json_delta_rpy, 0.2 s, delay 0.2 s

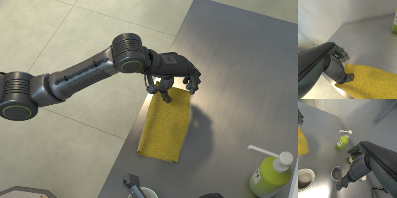R 645 -296 219, 0 0 -100, 100 0 0, 114, tips 18 -13 147, 25 124 148, 5 125 149, -15 125 145, -33 123 122. L 777 66 72, 4 -14 -99, -100 -7 -3, 54, tips 17 -20 148, 25 -92 149, 5 -92 149, -15 -92 145, -33 -95 130. Camera 526 -393 965, 16 47 -87, 93 -38 -3

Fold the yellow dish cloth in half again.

{"left": {"position": {"x": -11.4, "y": -9.1, "z": -18.6}, "rotation": {"roll": -0.6, "pitch": 0.3, "yaw": -3.2}, "grip": 0.53}}
